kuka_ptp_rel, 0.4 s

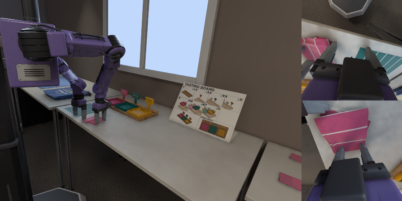R joints 96 -8 43 93 -73 -49 -12, 354 46 14, 0 0 -100, 85 53 0, 50. L joints 33 57 94 132 8 97 72, 245 162 15, -1 3 -100, -37 93 3, 90. Torso joints 845. Base. Camera 87 -960 473, 51 81 -29, 85 -51 8

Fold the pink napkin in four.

R: PTP_REL {A1 0.88, A2 1.42, A3 -1.07, A4 1.11, A5 -0.66, A6 0.99, A7 0.38}
L: PTP_REL {A1 0.02, A2 -0.04, A3 0.01, A4 -0.05, A5 0.03, A6 0.02, A7 -0.02}
L: GRIP(89.9)
